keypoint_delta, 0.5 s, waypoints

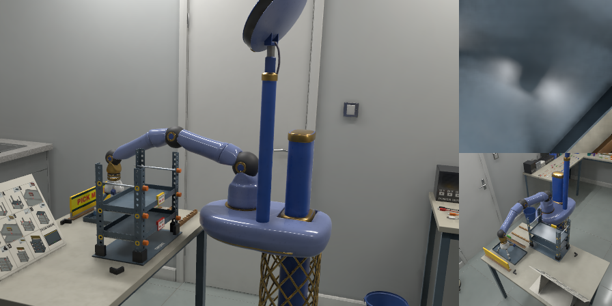R -508 724 2146, 0 100 0, -94 0 33, 142, tips 0 -95 139, 82 47 139, -82 47 139. Base. Camera 738, 1 20 98, 100 -3 0

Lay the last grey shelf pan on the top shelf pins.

R500504499t500489491i511507492m489507492
